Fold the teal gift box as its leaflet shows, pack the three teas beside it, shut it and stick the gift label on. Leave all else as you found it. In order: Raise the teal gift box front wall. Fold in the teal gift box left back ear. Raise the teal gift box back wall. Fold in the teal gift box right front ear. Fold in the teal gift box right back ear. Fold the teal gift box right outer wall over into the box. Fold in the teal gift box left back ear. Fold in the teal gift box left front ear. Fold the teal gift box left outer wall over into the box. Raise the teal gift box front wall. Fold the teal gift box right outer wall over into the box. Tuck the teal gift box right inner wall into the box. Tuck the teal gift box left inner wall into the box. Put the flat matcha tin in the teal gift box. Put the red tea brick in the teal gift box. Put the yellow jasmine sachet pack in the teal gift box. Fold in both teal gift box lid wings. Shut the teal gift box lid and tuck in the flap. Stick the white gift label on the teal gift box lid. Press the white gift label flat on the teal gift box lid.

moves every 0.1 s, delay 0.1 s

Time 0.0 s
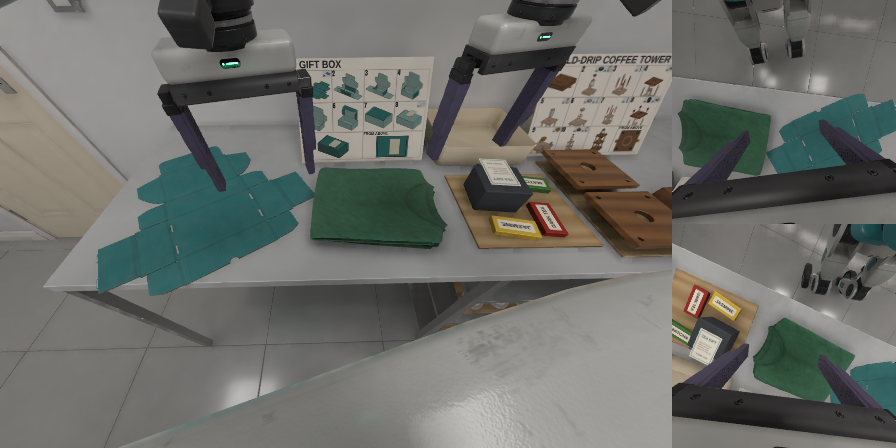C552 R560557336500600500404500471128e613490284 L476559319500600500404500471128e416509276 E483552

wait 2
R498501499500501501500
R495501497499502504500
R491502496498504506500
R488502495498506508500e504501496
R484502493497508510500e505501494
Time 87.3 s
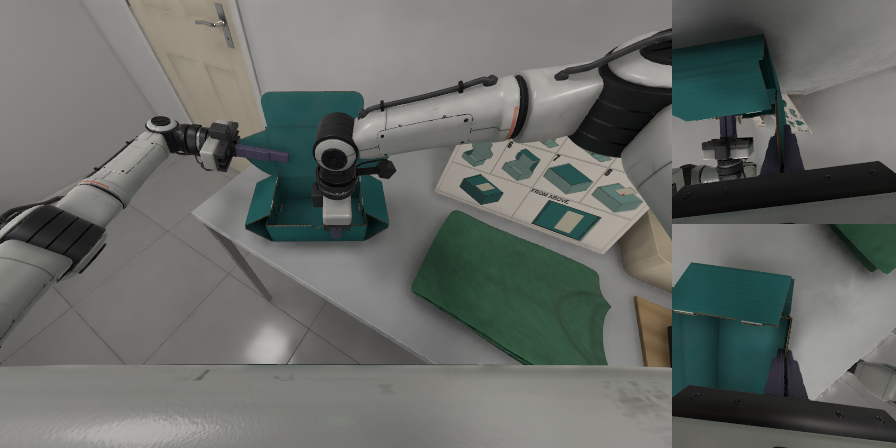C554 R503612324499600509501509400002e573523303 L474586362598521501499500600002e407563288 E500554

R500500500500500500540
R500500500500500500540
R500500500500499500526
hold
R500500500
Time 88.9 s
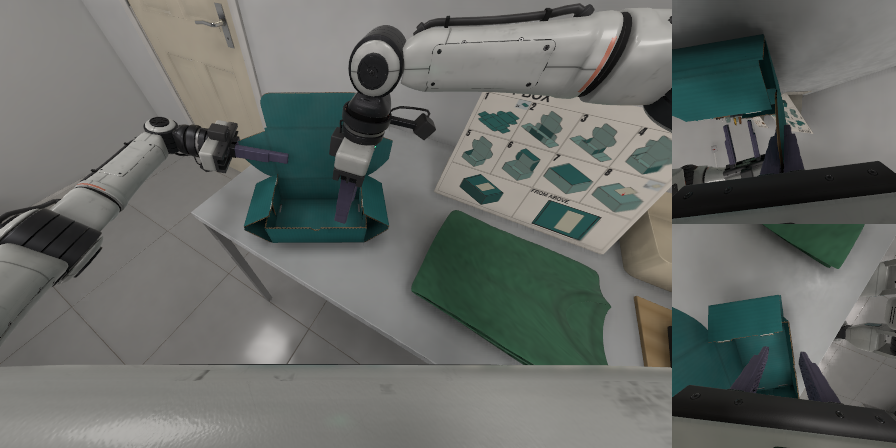C554 R508590326485599497467492406056e586516299 L474586361598521501499499600002e406564287 E500554

R523490511488524511500
R523493512489524510500
R523496513489525510500
R523499514489525511505
R523502516489524511500
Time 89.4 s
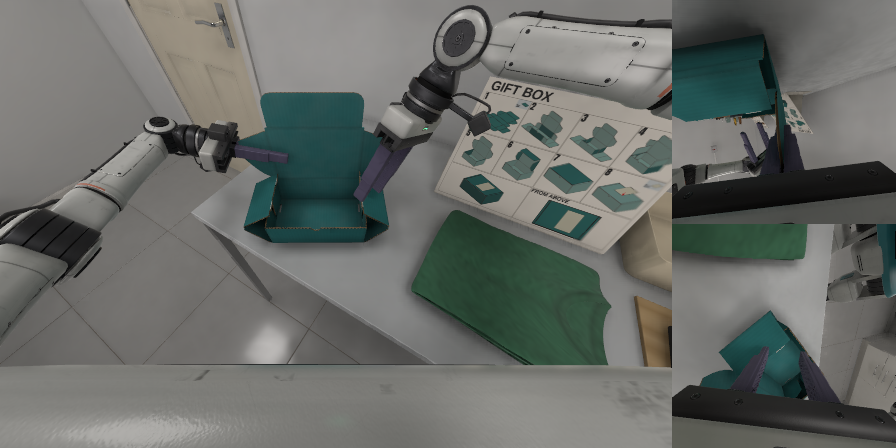C554 R521585332461592489432464436056e603521292 L474586361598521501499499600002e405564287 E500554

R523505517489524510500
R522508516489525510500e520513485
R521512514489524510497e519512484
R519520510490522510500e518515484
R515527507492518510500
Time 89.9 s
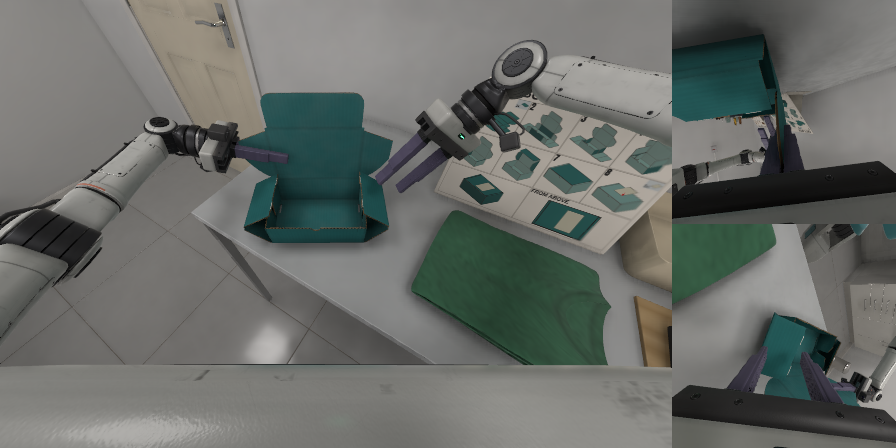C554 R533588341439579494422439482061e615529284 L474586361598521501499499600002e405564287 E500554

R504534503495510514500
R493535502499504518500
R485525501500501512500
R480512500500500504494
R480501500
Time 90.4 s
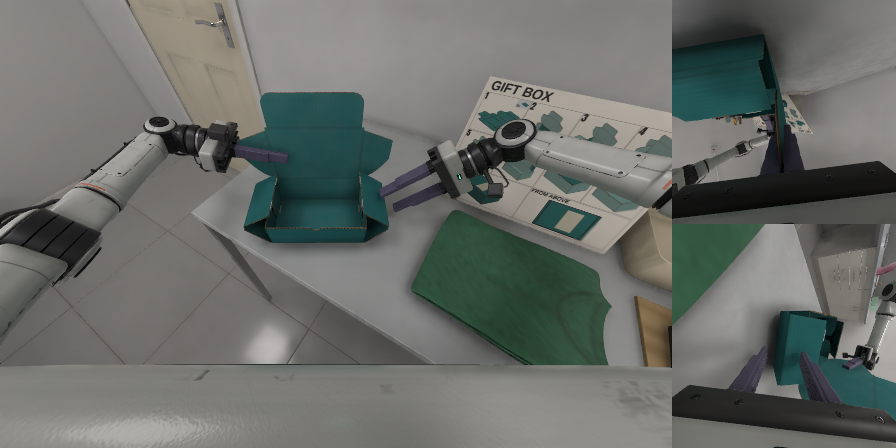C554 R533604343421562499438421501058e618544279 L473586361598521501499500600002e405564287 E500554

R484496501
R484491501e496493505
R483490500e495491507
R480497499500500498500
R478505498500500494500
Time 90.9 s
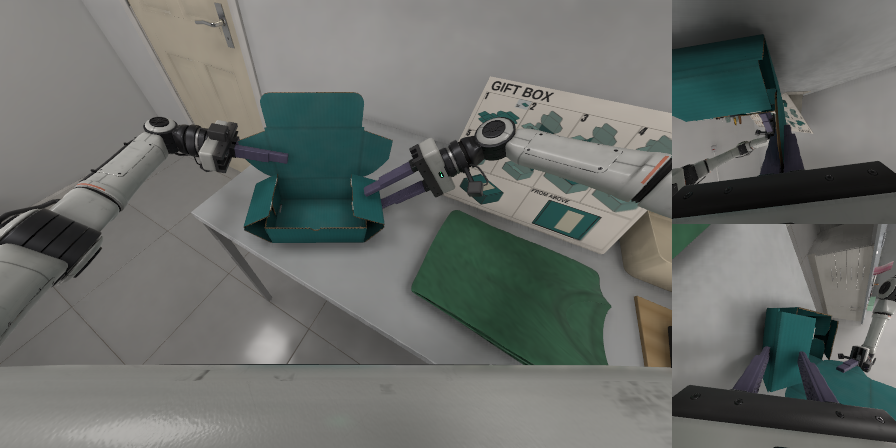C554 R523601343421562499438421501052e615543283 L474586361598521501499499600002e405564287 E500554

R482508498500499482500
R488506498500499470500
R492505499501500464500e454448530
R496507500501500461500
R499508501501500460500
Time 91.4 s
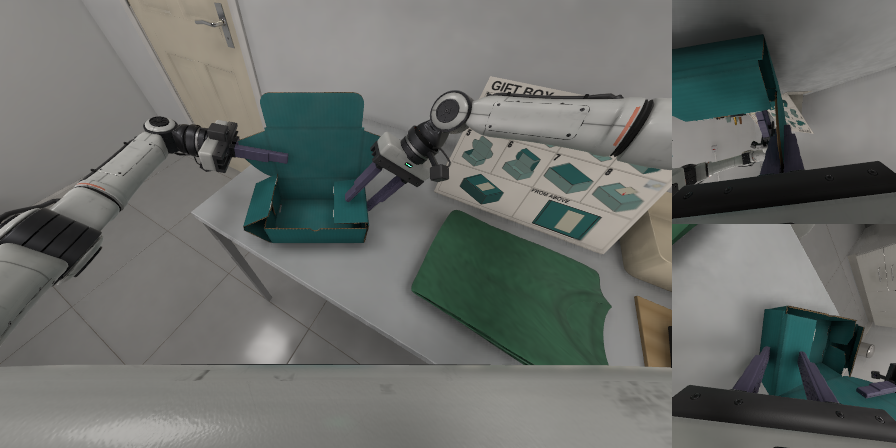C554 R514605342451587499413451500052e601527294 L474586361598521501499500600002e406564287 E500554

R501509502501500463494
R503511502501500477500
R504513500
R504510500e498502501
hold
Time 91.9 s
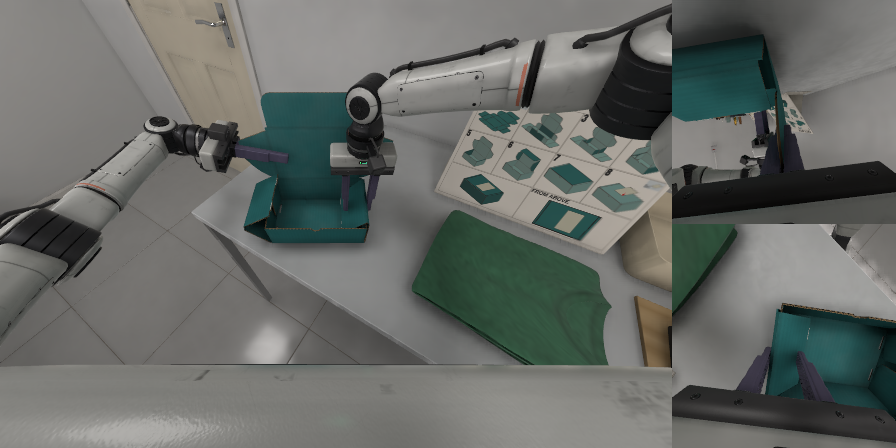C554 R515610342500600500400500500046e573517302 L474586361598521501499500600002e406564287 E500554

R499500500500500500500
hold
hold
hold
R502506504512500500494
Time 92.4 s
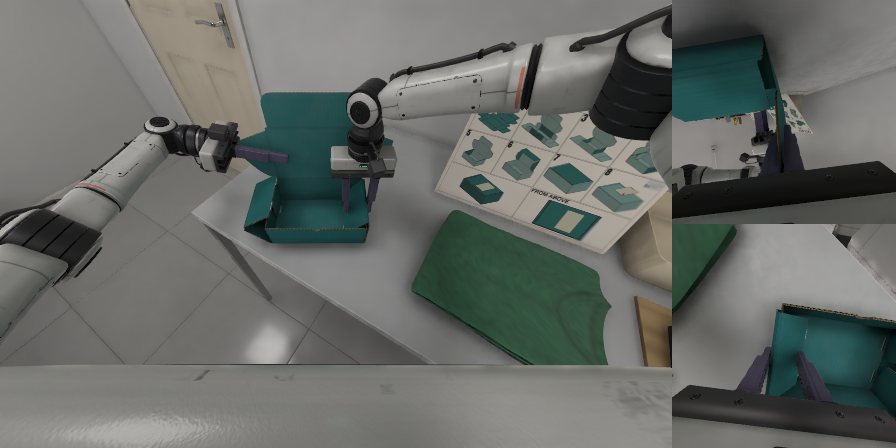C554 R515611342500600500400500500046e573517302 L474586361598521501499500600002e405564287 E500554

R504511507524500500492
R503509508528500500500e509486495
R501506510529500500491e502494498
R500505512529500500500e496501501
R500504513529500500500e499520505
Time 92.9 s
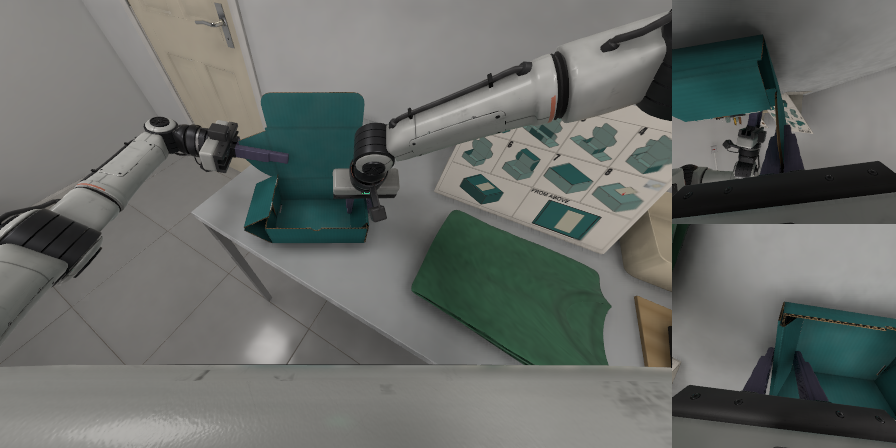C554 R516616345500592539400500500036e576512301 L474586361598521501499500600002e405564287 E500554

R500502512528500501500e505536506
R500499511526500501486e507544505
R502498507517500501500e509533502
R504498504507500501491e510517499
R506499503
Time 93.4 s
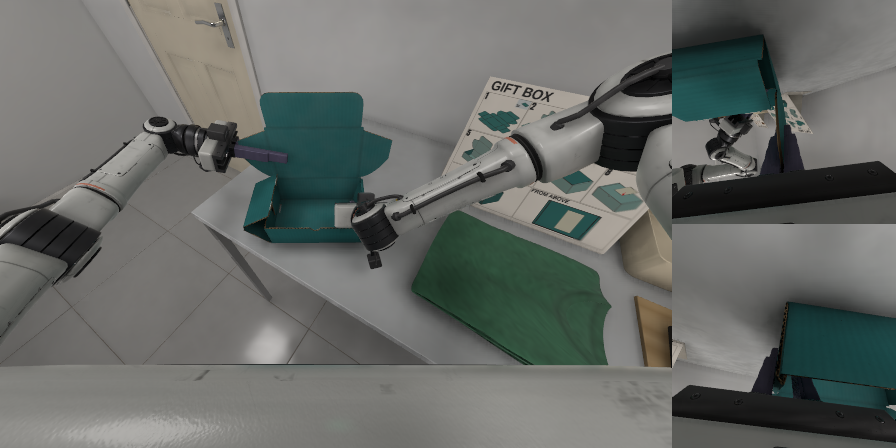C554 R517617350499565576400499499022e579527303 L473586361598521501499499600002e405564287 E500554

R505499503
R504499502500501499497
R503500502500501499493
R502500502500500500494
L500501499500501500500
